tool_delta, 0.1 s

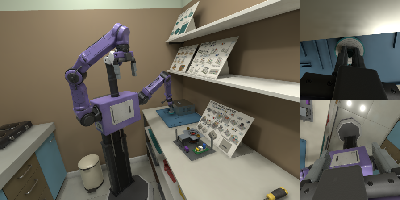R -134 84 742, 1 100 0, -71 0 -70, 94. L 205 628 1510, 15 99 0, -2 0 -100, 14. Base. Camera 682, -2 30 95, 100 8 0

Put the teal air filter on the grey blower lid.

R500500500500500500500 L501500496500500500486 B500500500
